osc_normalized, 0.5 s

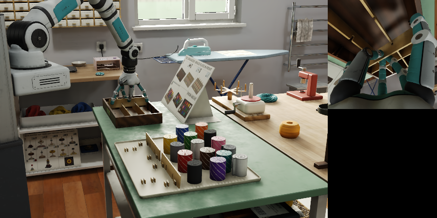R 611 241 875, 2 15 -99, 31 94 14, 6, tips 0 -8 145, 90 -29 145, 7 10 148, -7 10 148, -89 -29 145. Base. Camera -382 -1441 1396, 56 78 -28, 81 -59 -1

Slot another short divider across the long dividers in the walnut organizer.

[0.000, 0.000, 0.000, 0.000, 0.000, 0.000, 0.80, 0.000, -0.046, 0.017, 0.114, -0.039, -0.073, 0.015, 0.019, -0.003, -0.018, 0.025, -0.002, -0.126, -0.043, -0.080, 0.000, 0.000, 0.000]
